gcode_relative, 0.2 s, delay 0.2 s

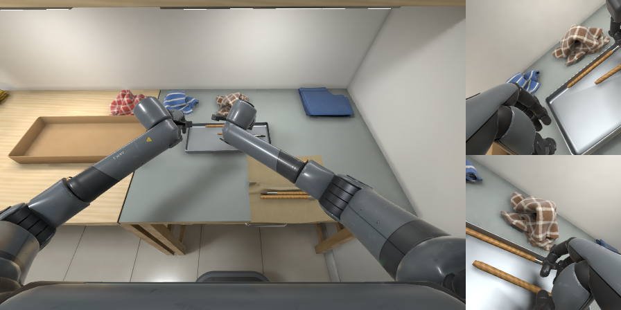R 669 -39 29, 0 0 -100, 96 -27 0, 9, tips 17 28 107, 25 64 109, 6 44 75, -13 40 66. L 612 192 80, 0 0 -100, -100 0 0, 20, tips 17 -29 123, 25 -65 125, 6 -65 124, -13 -40 66. Base. Head 0 54. Camera 123 0 629, 58 0 -81, 0 -100 0

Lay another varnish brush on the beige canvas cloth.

T1 G91 G1 X0.3 Y-0.1 Z-8.9 A0.0 B0.0 C0.0 S8.6
T2 G91 G1 X0.0 Y0.0 Z0.0 A0.0 B0.0 C0.0 S19.7
